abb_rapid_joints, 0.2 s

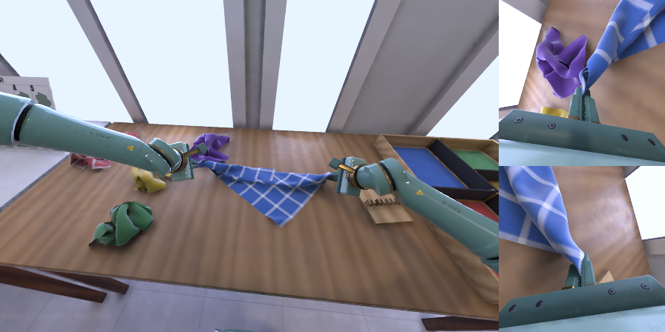R joints 55 51 -53 105 -156 66 -53, 614 -248 38, 64 20 -74, 77 -16 62, 2. L joints -55 140 38 112 50 -50 42, 602 241 68, 66 -2 -75, -73 -25 -63, 3. Torso joints 236. Base. Head 5 45. Camera 192 7 492, 70 6 -71, 9 -100 0
T_ROB_R: MoveAbsJ [54.8,51.4,-53.4,105.4,-156.4,65.8,-53.4], vmax, fine, tool0;
T_ROB_R: g_MoveTo 2.0;
T_ROB_L: MoveAbsJ [-54.6,140.2,37.6,112.4,49.9,-50.3,41.7], vmax, fine, tool0;
T_ROB_L: g_MoveTo 2.5;
Set_torso [236.2];
Set_base [0.0,0.0,0.0];
Set_head [4.9,45.1];

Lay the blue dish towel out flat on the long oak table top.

T_ROB_R: MoveAbsJ [54.5,51.4,-53.5,105.5,-156.7,65.6,-53.1], vmax, fine, tool0;
T_ROB_R: g_MoveTo 0.0;
T_ROB_L: MoveAbsJ [-54.8,140.2,37.6,112.3,49.6,-50.3,41.8], vmax, fine, tool0;
T_ROB_L: g_MoveTo 0.8;
Set_base [0.0,-0.1,0.0];
Set_head [5.0,45.2];
